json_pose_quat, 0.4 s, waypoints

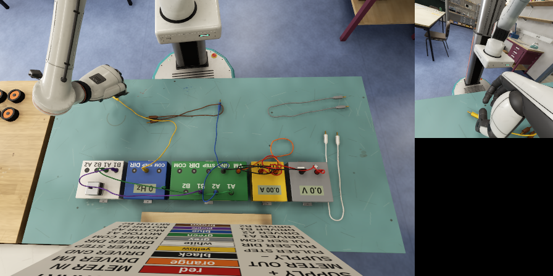R 466 -277 69, -19 -22 -96, -75 66 0, 4, tips 24 48 155, 25 86 157, 9 62 105, -14 57 94, -30 55 84. Base. Camera 933 100 774, -32 -2 -95, 8 100 -5
{"arm": {"position": [0.466, -0.277, 0.069], "rotation": [0.135, 0.405, -0.902, 0.063], "gripper": 0.004, "thumb": [0.024, 0.048, 0.155], "index": [0.025, 0.086, 0.157], "middle": [0.009, 0.062, 0.105], "ring": [-0.014, 0.057, 0.094], "little": [-0.030, 0.055, 0.084]}, "base": [0.000, 0.000, 0.000]}

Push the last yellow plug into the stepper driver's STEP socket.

{"arm": {"position": [0.466, -0.279, 0.056], "thumb": [0.024, 0.048, 0.154], "ring": [-0.015, 0.057, 0.094]}}
